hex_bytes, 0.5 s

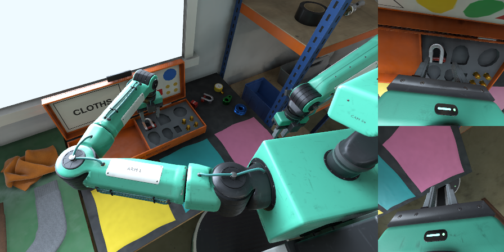R 405 674 478, 0 100 0, 98 0 19, 27. L -129 742 599, 0 100 0, 90 0 44, 58. Base. Camera 842, 5 80 60, 100 -6 0

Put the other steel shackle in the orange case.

800800800800800800C0F73AB6677B7EA7F5C0579D800800800
